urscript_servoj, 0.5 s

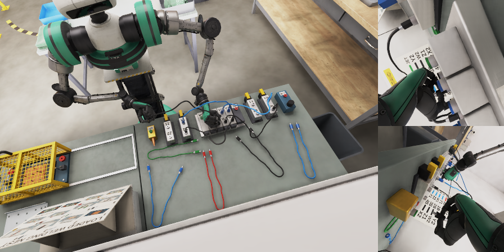R joints 19 36 -81 120 -60 -43 3, 354 55 126, 99 1 -16, 0 100 0, 1, tips 18 34 106, 19 57 107, 7 45 63, -10 43 56, -22 42 51. L joints 8 77 -56 109 -48 -50 47, 447 440 75, 60 74 -31, -77 64 3, 2, tips 16 -34 107, 18 -58 108, 7 -45 63, -11 -43 56, -22 -42 50. Torso joints 354. Base. Camera 888 234 992, -46 3 -89, 25 96 -9
servoj([0.3350, 0.6354, -1.4088, 2.0969, -1.0556, -0.7487, 0.0494]) # right
rq_move(251) # right
set_thumb([0.018, 0.034, 0.106]) # right
set_index([0.019, 0.057, 0.107]) # right
set_middle([0.007, 0.045, 0.063]) # right
set_ring([-0.010, 0.043, 0.056]) # right
set_little([-0.022, 0.042, 0.051]) # right
servoj([0.1479, 1.3492, -0.9739, 1.9015, -0.8349, -0.8794, 0.8282]) # left
rq_move(249) # left
set_thumb([0.016, -0.034, 0.107]) # left
set_index([0.018, -0.058, 0.108]) # left
set_middle([0.007, -0.045, 0.063]) # left
set_ring([-0.011, -0.043, 0.056]) # left
set_little([-0.022, -0.042, 0.050]) # left
set_torso([0.354])
set_base([0.000, 0.000, 0.0000])

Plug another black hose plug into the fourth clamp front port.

servoj([0.3332, 0.6376, -1.4089, 2.0973, -1.0610, -0.7480, 0.0543]) # right
rq_move(255) # right
set_thumb([0.020, 0.049, 0.099]) # right
set_index([0.022, 0.042, 0.098]) # right
set_ring([-0.011, 0.043, 0.056]) # right
set_little([-0.021, 0.042, 0.051]) # right
servoj([0.1474, 1.3564, -0.9712, 1.9120, -0.8314, -0.8853, 0.8239]) # left
rq_move(255) # left
set_thumb([0.019, -0.050, 0.098]) # left
set_index([0.022, -0.042, 0.097]) # left
set_middle([0.007, -0.045, 0.062]) # left
set_ring([-0.011, -0.043, 0.055]) # left
set_base([0.000, 0.000, 0.0003])
